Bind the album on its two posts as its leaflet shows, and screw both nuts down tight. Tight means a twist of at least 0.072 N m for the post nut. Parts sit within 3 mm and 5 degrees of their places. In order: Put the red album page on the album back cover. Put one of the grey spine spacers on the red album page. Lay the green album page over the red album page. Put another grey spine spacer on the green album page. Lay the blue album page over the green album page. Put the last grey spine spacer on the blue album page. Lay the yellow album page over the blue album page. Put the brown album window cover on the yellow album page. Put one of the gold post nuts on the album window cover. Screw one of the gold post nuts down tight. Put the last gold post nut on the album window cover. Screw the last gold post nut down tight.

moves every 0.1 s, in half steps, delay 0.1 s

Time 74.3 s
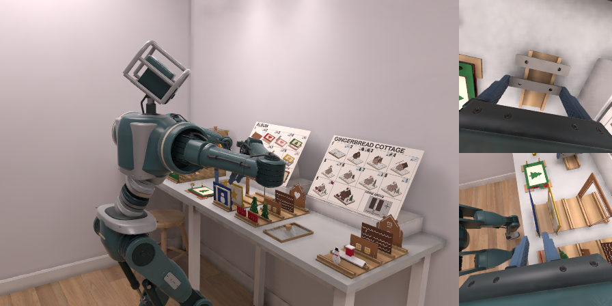C512 R505610631469580552581494558028e531572528 L497640740500600500582500557100e427561727

L480474490
L465476480
L451484469
L445490462
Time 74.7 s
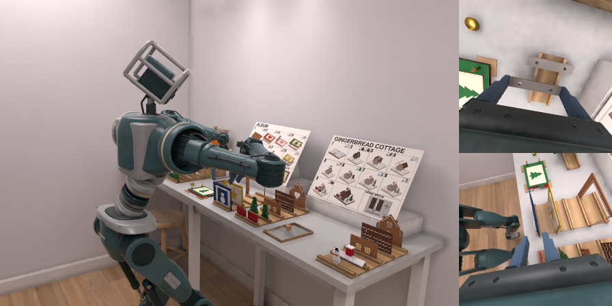C512 R505610631469579552581494558028e531572528 L490635736500600500582499557100e419556730

L441494459
L438494456498500502500
L437496458e443482508
L439498460
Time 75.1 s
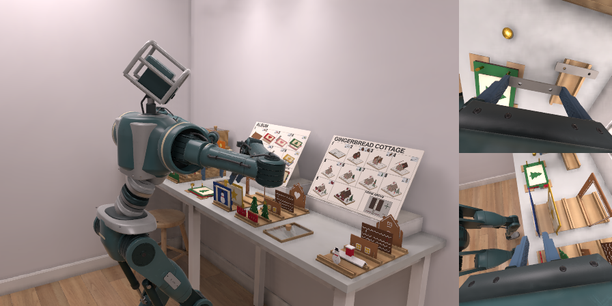C512 R505610631469579552581494558028e531572528 L477634727500600500582500557100e406553733

L440500456
L440500456
L447502462
L459506471
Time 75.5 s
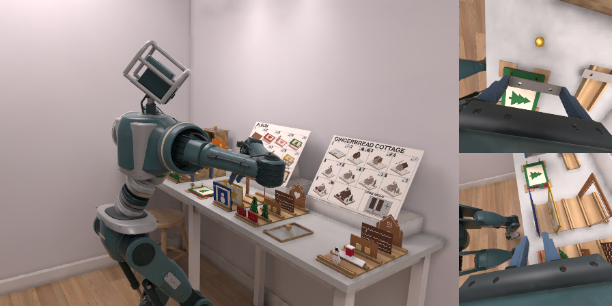C512 R505610631469579552581494558028e531572528 L464634718500600500582500557100e395552734

L477510485
L491514494
L498514500
L500510500
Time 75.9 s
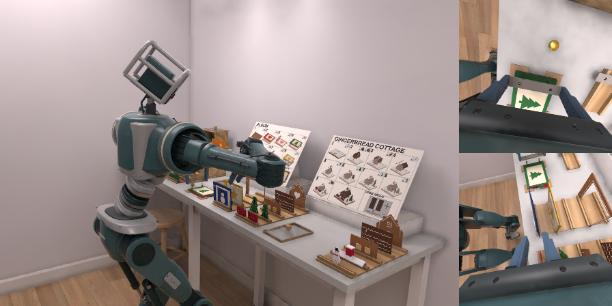C512 R505610631469580552581494558028e531572528 L461636716500600499582500557100e393553734

hold
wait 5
L502502498
L503504497
L502508498
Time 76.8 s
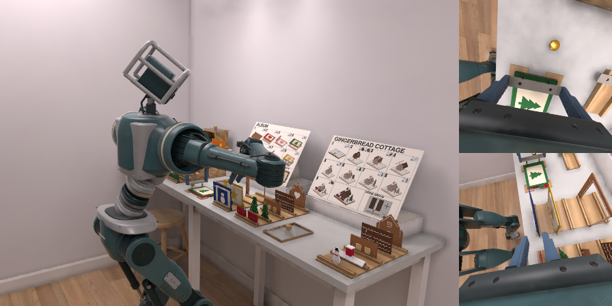C512 R505610631469580552581494558028e531572528 L461637716500600499582500557100e394554734

L500508500
L500506500
L502506500
L502506500
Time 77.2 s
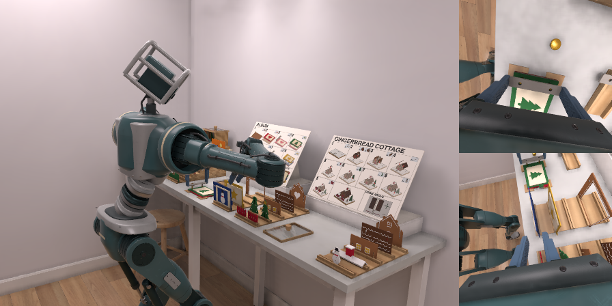C512 R505610631469580552581494558028e531572528 L461639715500600499582500557100e395555734

L500506500
L500506500
L500506500
L500504500
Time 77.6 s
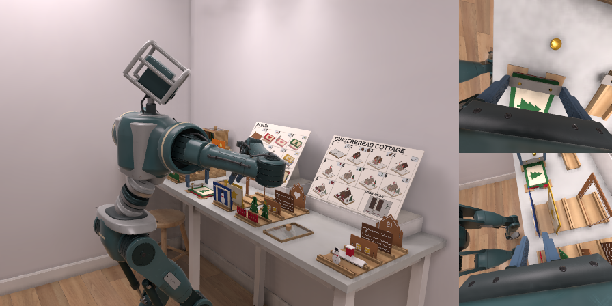C512 R505610631469580552581494558028e531572528 L462640715500600499582500557100e395555734

L500504500
L498504498
L498506498
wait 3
L498508498
hold
L500510498
L500514498
L500500500500500500500
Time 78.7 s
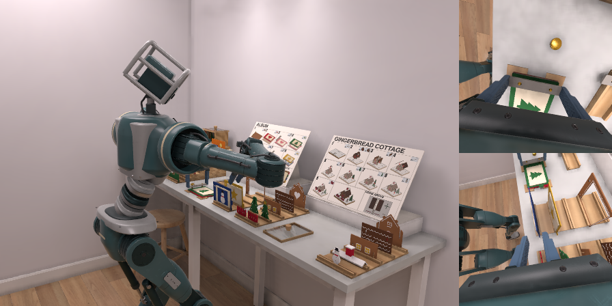C512 R505610631469579552581494558028e531572528 L462640715500600500582500557100e395555734

hold
hold
hold
hold
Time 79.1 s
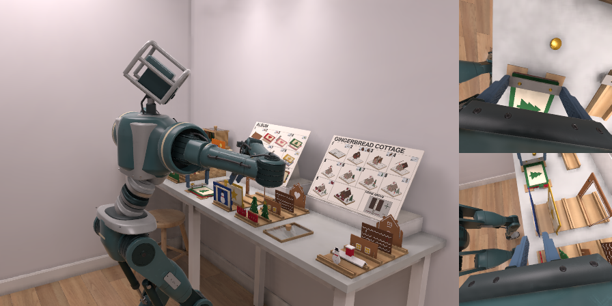C512 R505610631469580552581494558028e531572528 L462640715500600500582500557100e395555734

hold
L498500498
hold
L498502498
L500504500
L500508500
L500510500
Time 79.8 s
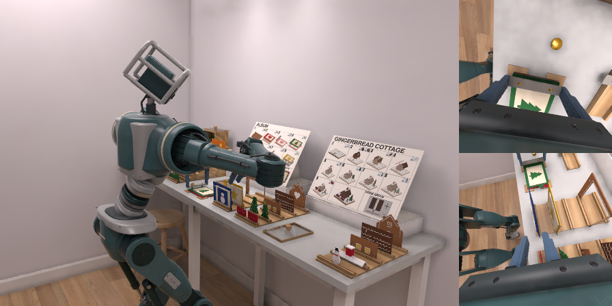C512 R505610631469579552581494558028e531572528 L461640715500600500582500557100e395555734

L498514500
L500500500
hold
hold
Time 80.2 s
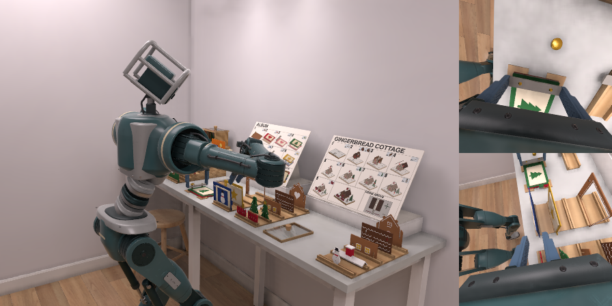C512 R505610631469580552581494558028e531572528 L461640715500600500582500557100e395555734

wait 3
L500502500
hold
L502504502
hold
L500502502
hold
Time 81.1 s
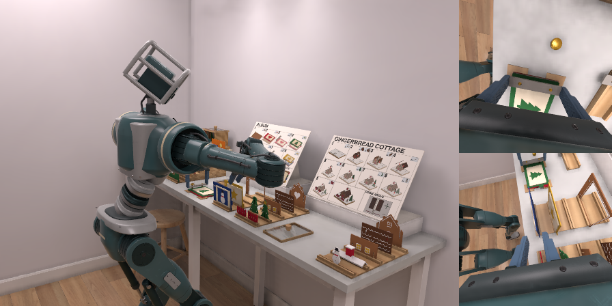C512 R505610631469579552581494558028e531572528 L462640715500600500582500557100e395556734

L500500500
hold
L502502500
hold
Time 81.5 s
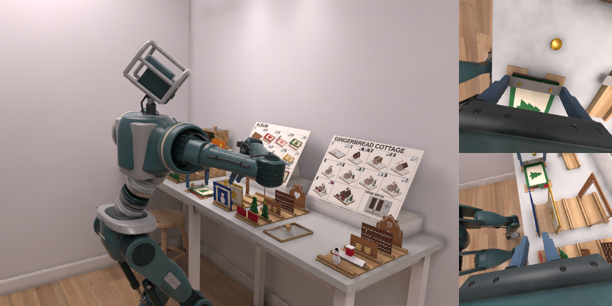C512 R505610631469580552581494558028e531572528 L462641715500600500582500557100e395556734

L500502500
L500502500
hold
hold
L500502500
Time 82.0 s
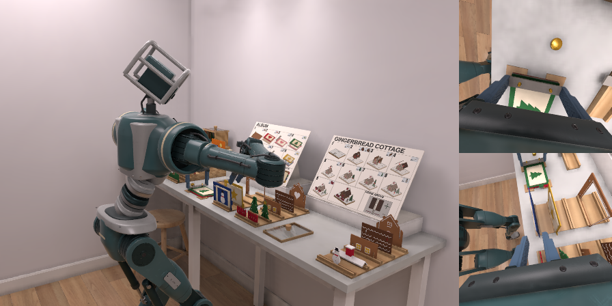C512 R505610631469580552581494558028e531572528 L462641715500600500582500557100e395556734

L500504500
L500506500
L500506500
L500508500
